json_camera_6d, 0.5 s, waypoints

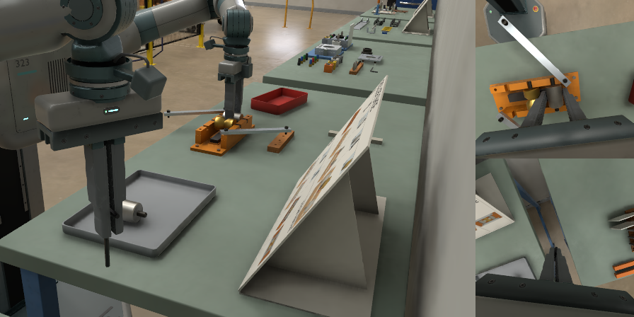R -158 80 587, -5 92 40, -77 22 -61, 4. L -14 -114 1348, -5 92 39, 37 -35 86, 42. Base. Camera 467, 5 -92 -39
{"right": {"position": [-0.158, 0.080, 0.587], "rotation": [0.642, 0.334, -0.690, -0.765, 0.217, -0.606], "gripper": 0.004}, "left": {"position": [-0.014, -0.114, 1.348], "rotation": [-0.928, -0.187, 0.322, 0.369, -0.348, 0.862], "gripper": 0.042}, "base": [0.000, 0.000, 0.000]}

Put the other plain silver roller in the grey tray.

{"right": {"position": [-0.158, 0.080, 0.586], "rotation": [0.642, 0.335, -0.690, -0.765, 0.218, -0.606], "gripper": 0.000}, "left": {"position": [-0.014, -0.111, 1.349], "rotation": [-0.928, -0.189, 0.321, 0.369, -0.348, 0.862], "gripper": 0.002}, "base": [0.000, 0.000, -0.001]}
